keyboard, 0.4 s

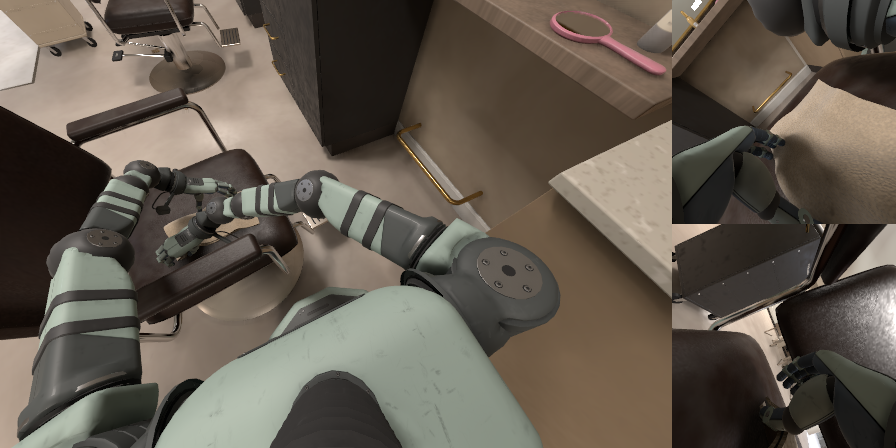R -430 604 186, -53 85 -10, -61 -45 -65, 36, tips 12 15 104, 18 63 105, 3 64 105, -11 64 102. L -375 621 372, 7 99 -8, -88 3 -47, 81, tips 13 20 98, 18 -86 105, 3 -96 102, -11 -85 102. Camera 632, 0 90 43, 100 0 0

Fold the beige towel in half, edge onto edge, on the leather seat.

R> d1 s4 k2 q1
